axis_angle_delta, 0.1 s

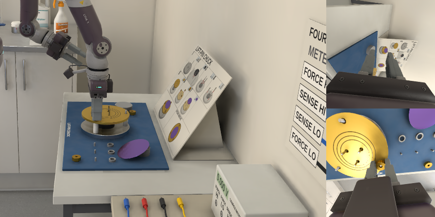R 446 -63 85, 0 0 -100, 6 -100 0, 23. L 399 318 161, 86 -23 -45, 44 -11 89, 30. Base. Camera 384 -1461 642, 18 92 -35, 98 -16 8

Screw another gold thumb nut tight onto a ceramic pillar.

right position: 0.0 0.0 -0.1; rotation: 0.00 0.00 -1.00 30.2; gripper: 0.0
left position: 0.0 0.0 0.0
base: 0.0 0.0 0.0
